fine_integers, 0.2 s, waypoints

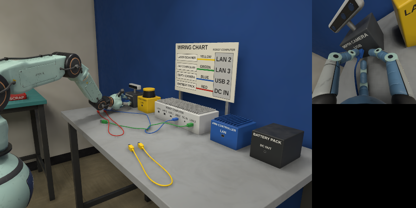R 693 512 41, 90 39 -19, -2 -41 -91, 28, tips 0 -22 147, 18 11 147, -20 10 147. Base. Camera 21 -776 381, 56 79 -24, 82 -58 0
69305,51174,4089,-17582,7288,-10923,2785,0,-2190,14691,1815,1057,14687,-2045,1023,14694,0,0,0

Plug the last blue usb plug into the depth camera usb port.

67761,49326,5090,-17579,7284,-10935,2740,0,-2194,14692,1800,1033,14688,-1945,1123,14694,4,-2,-2
